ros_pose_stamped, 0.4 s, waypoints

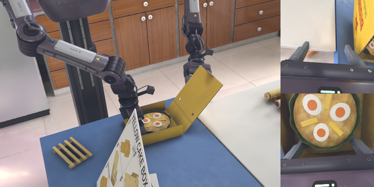R 472 85 777, 2 21 -98, 100 -7 0, 110. L 417 379 815, 69 -30 -66, -6 -93 36, 90. Base. Camera 1404 -218 1534, -81 28 -53, 38 92 -9
right_pose: {position: {x: 0.4723, y: 0.0850, z: 0.7766}, orientation: {x: -0.728, y: -0.678, z: -0.077, w: 0.072}}
right_gripper: {position: 0.1100}
left_pose: {position: {x: 0.4166, y: 0.3790, z: 0.8149}, orientation: {x: 0.911, y: 0.038, z: 0.370, w: 0.181}}
left_gripper: {position: 0.0902}
base: {forward: 0.0000, left: 0.0000, turn_left: 0.000}

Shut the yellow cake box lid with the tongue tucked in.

right_pose: {position: {x: 0.4717, y: 0.0843, z: 0.7730}, orientation: {x: -0.728, y: -0.677, z: -0.078, w: 0.071}}
left_pose: {position: {x: 0.4195, y: 0.3576, z: 0.8381}, orientation: {x: 0.911, y: 0.037, z: 0.370, w: 0.181}}
base: {forward: 0.0000, left: -0.0002, turn_left: 0.000}
